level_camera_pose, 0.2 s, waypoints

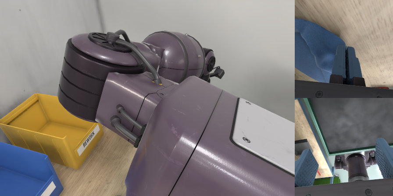R 588 298 365, 0 100 0, 93 0 -36, 94. L 101 438 525, -1 100 1, 47 1 -88, 2. Camera 1385, -6 57 82, 99 11 0
R647574341500600500593500464094 L525610381499600501547501412002

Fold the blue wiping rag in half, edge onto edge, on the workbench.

L522605383499600501571501430000
